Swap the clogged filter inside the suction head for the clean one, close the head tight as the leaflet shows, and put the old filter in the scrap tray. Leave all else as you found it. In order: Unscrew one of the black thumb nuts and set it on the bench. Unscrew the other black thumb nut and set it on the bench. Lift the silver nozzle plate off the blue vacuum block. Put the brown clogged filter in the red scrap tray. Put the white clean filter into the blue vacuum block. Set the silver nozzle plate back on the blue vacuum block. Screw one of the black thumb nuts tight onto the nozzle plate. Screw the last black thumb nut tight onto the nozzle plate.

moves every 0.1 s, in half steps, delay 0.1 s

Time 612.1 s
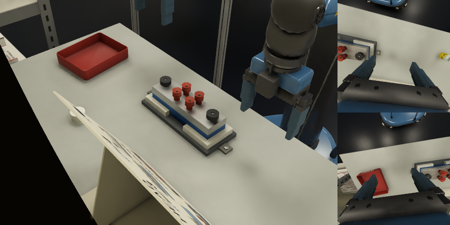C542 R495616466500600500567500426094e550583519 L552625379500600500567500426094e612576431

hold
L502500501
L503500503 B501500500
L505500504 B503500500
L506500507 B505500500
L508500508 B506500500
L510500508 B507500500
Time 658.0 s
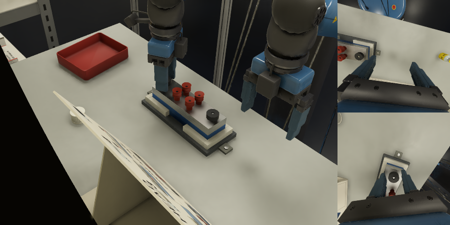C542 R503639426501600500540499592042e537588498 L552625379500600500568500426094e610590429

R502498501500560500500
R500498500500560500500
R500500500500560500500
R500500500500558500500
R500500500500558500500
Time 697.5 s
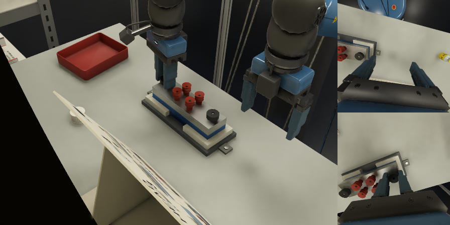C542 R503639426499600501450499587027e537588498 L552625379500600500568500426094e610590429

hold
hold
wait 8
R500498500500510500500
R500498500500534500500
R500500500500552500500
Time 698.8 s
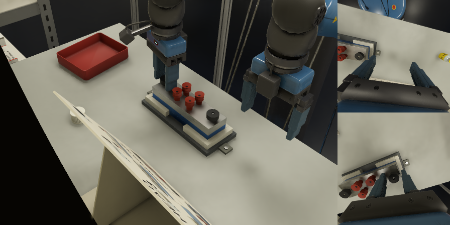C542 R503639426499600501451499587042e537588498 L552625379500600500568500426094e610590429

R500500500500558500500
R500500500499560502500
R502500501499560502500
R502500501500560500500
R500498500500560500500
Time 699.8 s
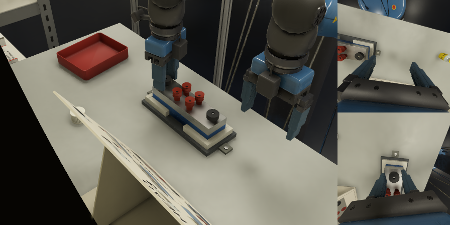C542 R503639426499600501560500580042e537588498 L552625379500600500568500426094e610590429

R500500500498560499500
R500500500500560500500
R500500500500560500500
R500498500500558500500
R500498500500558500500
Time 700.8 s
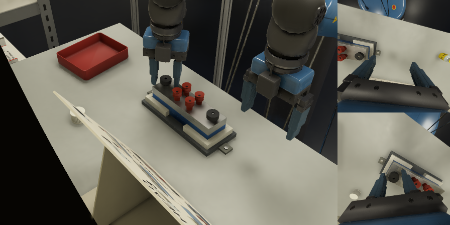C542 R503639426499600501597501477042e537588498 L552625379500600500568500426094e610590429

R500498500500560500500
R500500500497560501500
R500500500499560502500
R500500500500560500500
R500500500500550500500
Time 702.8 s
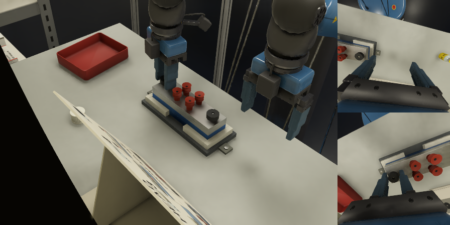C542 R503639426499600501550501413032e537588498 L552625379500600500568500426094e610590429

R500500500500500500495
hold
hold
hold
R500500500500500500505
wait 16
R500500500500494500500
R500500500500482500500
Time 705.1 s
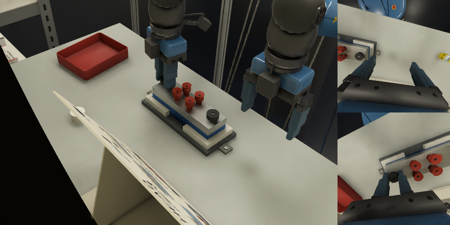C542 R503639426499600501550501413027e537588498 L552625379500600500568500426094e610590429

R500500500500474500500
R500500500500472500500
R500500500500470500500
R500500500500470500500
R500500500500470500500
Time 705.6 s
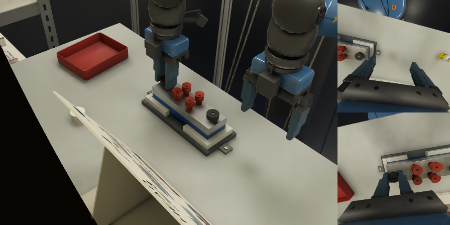C542 R503639426499600501568501427027e537588498 L552625379500600500568500426094e610590429

R500500500500470500500
R500500500500470500500
R500500500500470500500
R500500500501470498500
R500500500501470498500
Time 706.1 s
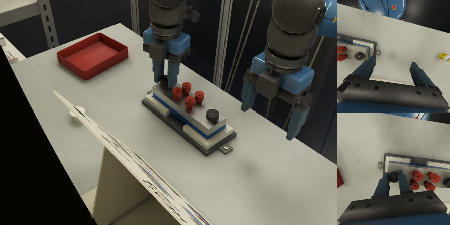C542 R503639426499600500587501450027e537589498 L552625379500600500568500426094e610590429

R500500500500470500500
R500500500500470500500
R499500502500470500500
R499500502500470500500
R499500502500470500500
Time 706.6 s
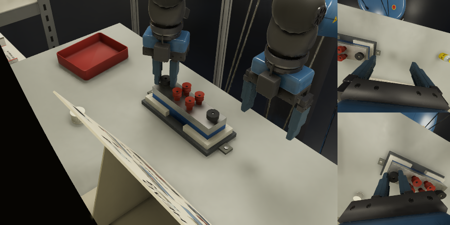C542 R503639426499600500597501477027e537589498 L552625379500600500568500426094e610590429

R500500500500470500500
R500500500500476500500
R500500500500488500500
hold
hold
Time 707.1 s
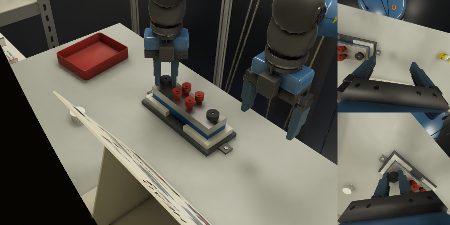C542 R503639426499600500600501500027e537589498 L552625379500600500568500426094e610590429

R500500500500488500500
R500500500501460498500
R500500500501438498500
R500500500502430501500
R500500500502428501500
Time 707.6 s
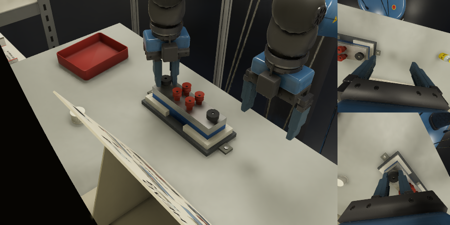C542 R503639426499600500596501527027e537588498 L552625379500600500568500426094e610590429

R500500500501428498500
R500500500501428498500
R500500500500428500500
R500500500500426500500
R500500500503426499500
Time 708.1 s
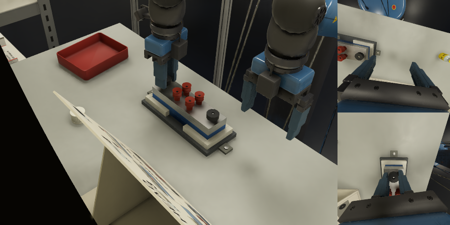C542 R503639426499600500556500583027e537589498 L553625379500600500568500426094e610590429

R500500500503428499500
R500500500500428500500
R500500500500428500500
R500500500503428499500
R500500500501428498500
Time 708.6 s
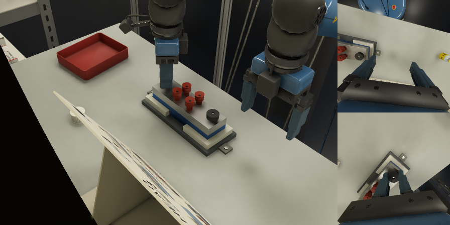C542 R503639426499600500490500599027e537588498 L552625379500600500568500426094e610590429

R500500500500440500500
R500500500500468500500
hold
hold
hold
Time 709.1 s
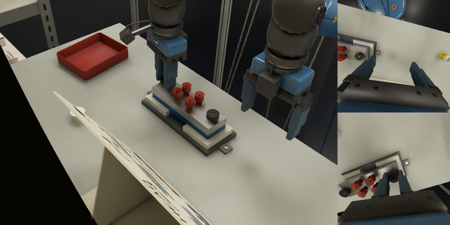C542 R503639426500600501450499587027e537588498 L552625379500600500568500426094e610590429

R500498500
hold
hold
R500496500
hold
R500500500
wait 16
R500500500500500500515
hold
hold
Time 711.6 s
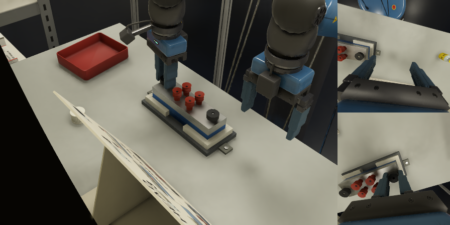C542 R503639426500600501450499587027e537588498 L552625379500600500568500426094e610590429

hold
hold
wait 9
R500498500500510500500
R500498500500534500500
R500500500500552500500
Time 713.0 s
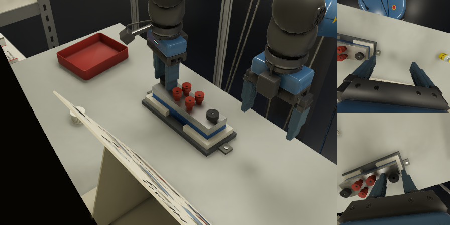C542 R503639426500600501453499588042e537588498 L552625379500600500568500426094e610590429

R500500500500558500500
R500500500499560502500
R500500500499560502500
R502500501500560500500
R502498501500560500500
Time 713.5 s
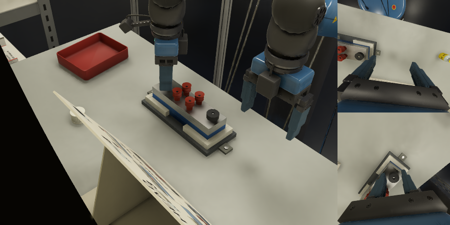C542 R503639426499600500506500600042e537588498 L552625379500600500568500426094e610590429

R500498500500560500500
R500500500500560500500
R499500502499560502500
R499500502499560502500
R500500500498560499500
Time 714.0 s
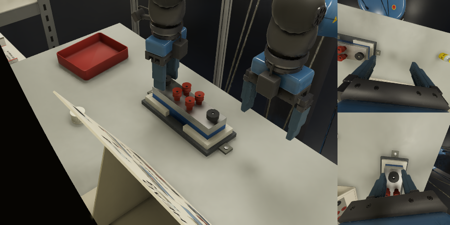C542 R503639426499600501560500580042e537589498 L552625379500600500568500426094e610590429

R500500500498558499500
R500500500500558500500
R500500500500560500500
R500498500500560500500
R500498500500560500500
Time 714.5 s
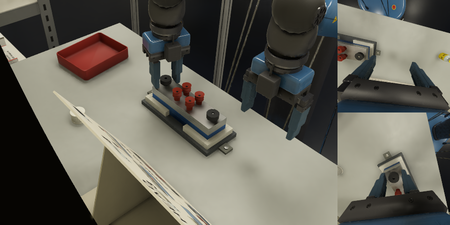C542 R503639426499600500594501534042e537589498 L552625379500600500568500426094e610590429

R500500500499560502500
R502500501499560502500
R502500501500560500500
R500500500500560500500
R500498500500560500500
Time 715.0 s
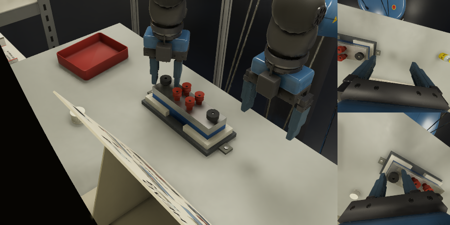C542 R503639426499600500597501477042e537589498 L552625379500600500568500426094e610590429

R500498500500560500500
R500500500500560500500
R500500500499560502500
R500500500497560501500
R500500500498550499500
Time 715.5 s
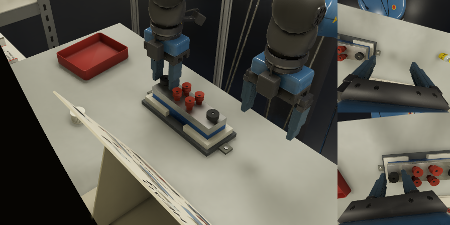C542 R503639426499600501568502427042e537588498 L552625379500600500568500426094e610590429

R500500500500526500500
hold
hold
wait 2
R499498502
hold
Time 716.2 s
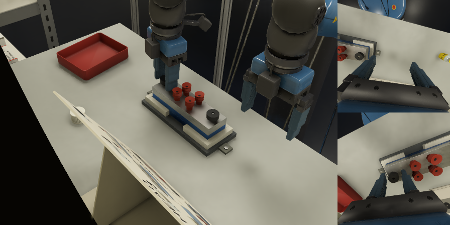C542 R503639426499600501550501413042e537588498 L552625379500600500568500426094e610590429

hold
R500500500500500500495
hold
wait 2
R500500500500500500495
hold
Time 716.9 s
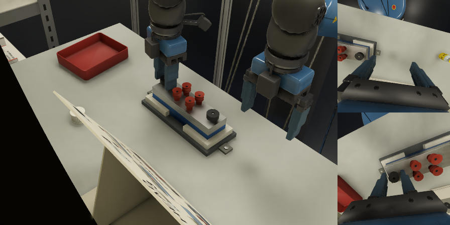C542 R503639426499600501550501413037e537588498 L552625379500600500568500426094e610590429

R500498500500500500495
hold
R500498500500500500495
hold
hold
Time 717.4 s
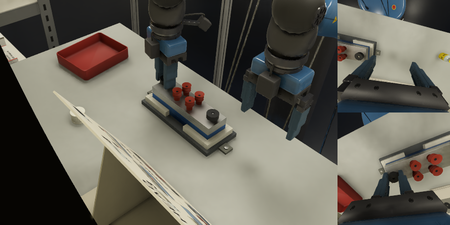C542 R503639426499600501550501413027e537588498 L552625379500600500568500426094e610590429

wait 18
R500498500500488500500
R500498500500456500500
R500498500500432500500
R500498500500424500500
R500498500501424498500
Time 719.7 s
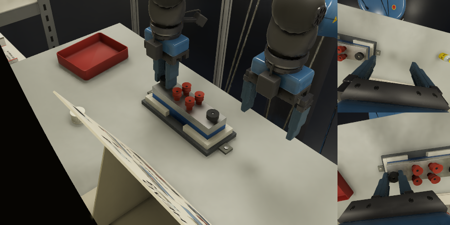C542 R503639426499600500568501427027e537589498 L552625379500600500568500426094e610590429

R500498500503424499500
R500498500502422501500
R500498500500422500500
R500498500500422500500
R500498500500422500505
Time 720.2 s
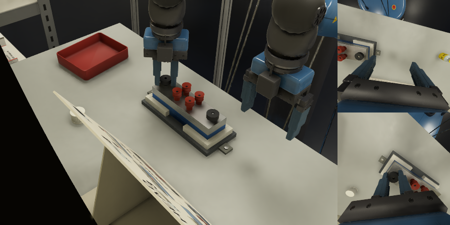C542 R503639426499600500600501500027e537588498 L552625379500600500568500426094e610590429

R500498500500422500500
R500498500500424500500
R500498500503424499500
R500498500503422499500
R502498501500422500500
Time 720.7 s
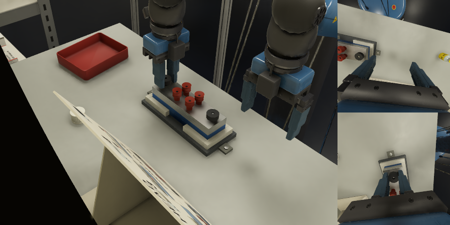C542 R503639426499600500574501568027e537589498 L552625379500600500568500426094e610590429

R502498501500422500500
R502498501501422498500
R502498501501424498500
R500498500503424499500
R500498500502422501500
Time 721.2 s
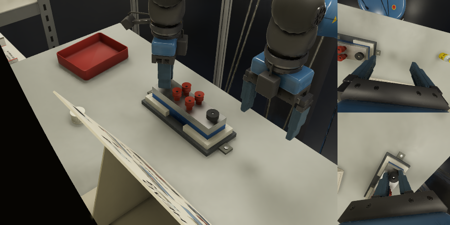C542 R503639426500600500508500600027e537589498 L552625379500600500568500426094e610590429

R500500500500422500500
R502500501501434498500
R502500501500466500500
hold
hold
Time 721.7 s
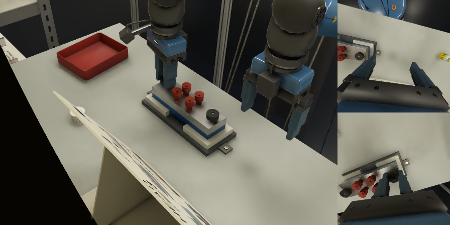C542 R503639426500600500450500587027e537589498 L552625379500600500568500426094e610590429

hold
R500498500
hold
hold
R500496500
hold
R500500500
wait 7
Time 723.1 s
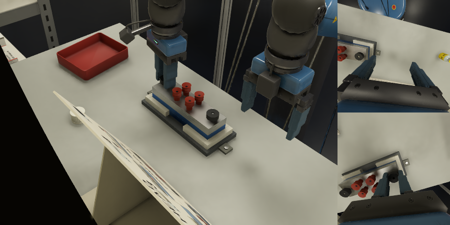C542 R503639426500600500450500587027e537589498 L552625379500600500568500426094e610590429

hold
hold
hold
hold
hold
hold
hold
hold
hold
R500500500500500500515
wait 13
R500498500500510500500
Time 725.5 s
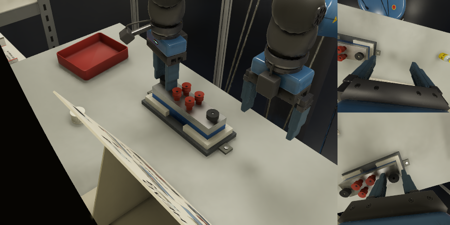C542 R503639426500600500450500587042e537589498 L552625379500600500568500426094e610590429

R500498500500534500500
R500500500500552500500
R500500500500558500500
R500500500499560502500
R500500500499560502500
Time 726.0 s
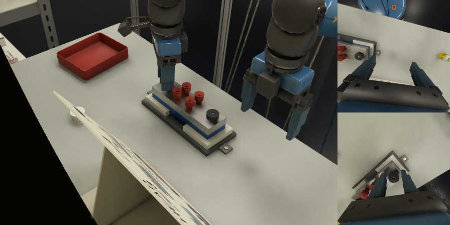C542 R503639426500600500489500599042e537588498 L552625379500600500568500426094e610590429

R502500501500560500500
R502498501500560500500
R500498500500560500500
R500500500500560500500
R500500500499560502500
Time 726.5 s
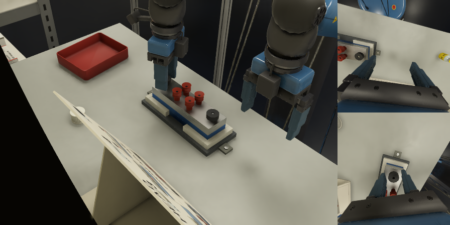C542 R503638426499600500545500589042e537589498 L552625379500600500568500426094e610590429

R500500500499560502500
R499500502498560499500
R499500502498558499500
R500500500500558500500
R500498500500560500500
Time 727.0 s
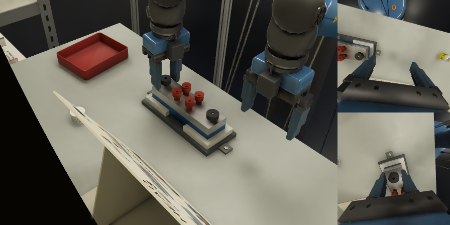C542 R503639426499600500587501550042e537589498 L552625379500600500568500426094e610590429

R500498500500560500500
R500500500500560500500
R500500500499560502500
R502500501499560502500
R502500501500560500500
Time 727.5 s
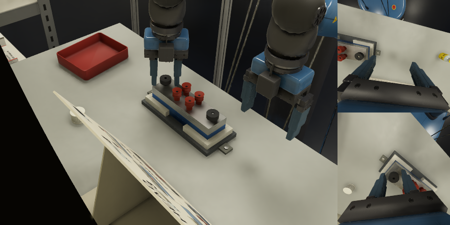C542 R503639426498600500600502494042e537589498 L552625379500600500568500426094e610590429

R500500500500560500500
R500498500500560500500
R500498500500560500500
R500500500500560500500
R500500500500560500500
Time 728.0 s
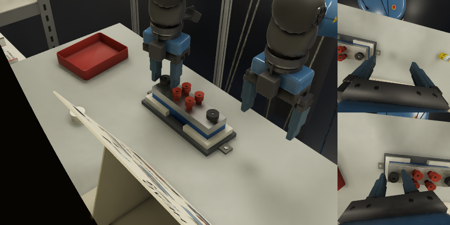C542 R503638426499600501580502440042e537588498 L552625379500600500568500426094e610590429

R500500500497558501500
R499500502497548501500
R499500502500526500500
R500498500
hold
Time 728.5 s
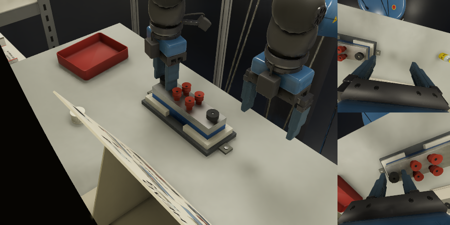C542 R503639426499600501550502413042e537588498 L552625379500600500568500426094e610590429

R500500500500500500500
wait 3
R502498501500500500495
hold
R500500500
hold
R500500500500500500495
hold
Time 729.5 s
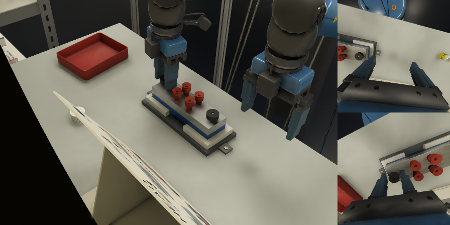C542 R503639426499600501550502413032e537588498 L552625379500600500568500426094e610590429

R500500500500500500495
hold
R500500500500500500495
hold
hold
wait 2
